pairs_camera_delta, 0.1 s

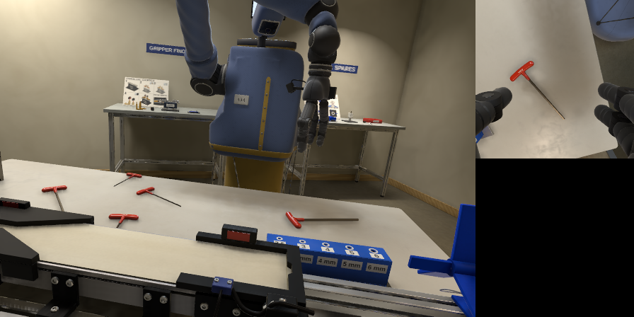R 201 -48 812, -8 96 25, 50 -18 85, 105, tips 0 -65 177, 15 63 178, -15 63 178. Base. Camera 1087, 8 -97 -25

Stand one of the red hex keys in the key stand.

position x=-9 y=+24 z=-14 rotation rx=+0.8 ry=-8.7 rz=-2.3 grip=+1 thumb thumb_x=+0 thumb_y=+0 thumb_z=+0 index index_x=+0 index_y=+0 index_z=+0 middle middle_x=+0 middle_y=+0 middle_z=+0 | base forward=+0 left=+0 turn_left=+0.0
